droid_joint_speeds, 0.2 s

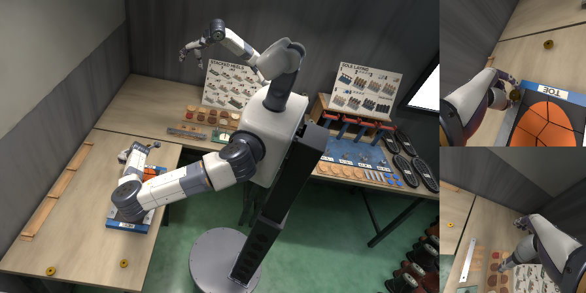R joints 72 62 -43 112 -112 94 -141, 538 -317 432, 0 0 -100, 100 0 0, 96, tips 15 -12 123, 21 106 124, 4 106 125, -13 107 122, -28 104 102. L joints 58 38 -88 92 34 -46 52, 576 113 53, 0 0 -100, -93 37 0, 5, tips -2 -32 124, 31 -60 125, 7 -45 70, -10 -42 63, -22 -41 56. Torso joints 814. Camera -39 786 1066, 22 -70 -68, -89 -43 16

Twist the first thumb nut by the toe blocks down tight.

[0.00, 0.01, 0.01, 0.01, 0.01, 0.00, 0.00, 0.00, 0.000, 0.000, 0.000, 0.000, 0.000, 0.000, 0.000, 0.000, 0.000, 0.000, 0.000, 0.000, 0.000, 0.000, 0.000, 0.00, 0.00, 0.00, 0.01, -0.01, -0.01, 0.01, 0.87, 0.020, 0.024, 0.000, -0.022, -0.021, 0.000, 0.000, 0.000, 0.000, 0.000, 0.000, 0.000, 0.000, 0.000, 0.000, 0.000]
